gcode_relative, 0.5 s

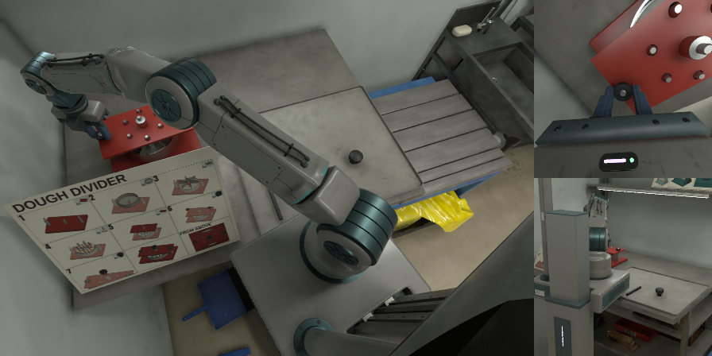R 650 378 114, 0 0 -100, -59 -80 0, 31. Base. Camera 18 224 809, 36 -24 -90, -51 -86 2

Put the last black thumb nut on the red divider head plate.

G91 G1 X-0.1 Y0.2 Z-0.3 A0.0 B0.0 C-49.8 S0.3
